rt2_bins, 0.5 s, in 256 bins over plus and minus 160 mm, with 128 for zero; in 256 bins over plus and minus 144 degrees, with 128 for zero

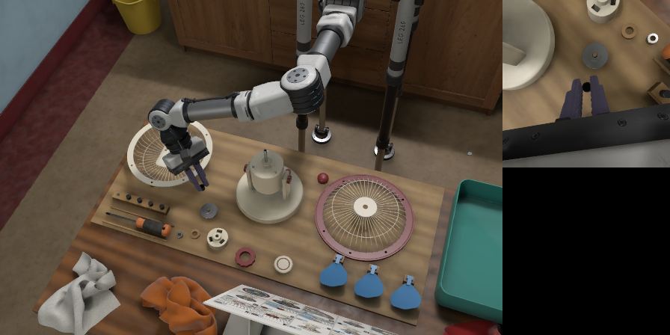R 768 -238 67, 27 44 -86, 86 -51 1, 13. Base. Camera 1413 268 1297, -50 -27 -83, -36 93 -8

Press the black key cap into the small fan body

0 58 197 134 128 128 121 255 128 128 128
